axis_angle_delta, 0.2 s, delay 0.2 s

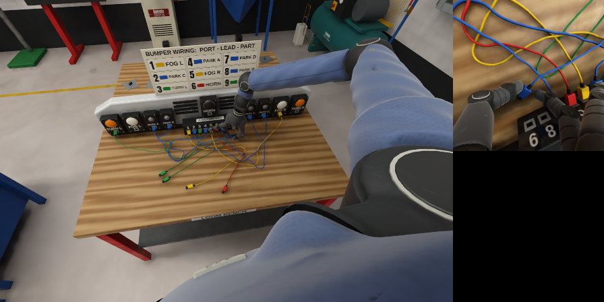R 763 -453 888, 10 16 -98, 72 67 19, 72, tips 0 -22 177, 15 124 158, -15 21 178. Base. Head -30 53. Camera 122 -47 1752, 52 -30 -80, -51 -86 0

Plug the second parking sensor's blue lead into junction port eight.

position: 0.0 0.0 0.0; gripper: 6.3; thumb: 0.0 0.6 0.0; index: 0.0 0.4 -0.5; middle: 0.0 -0.6 0.0
base: 0.0 0.0 0.0
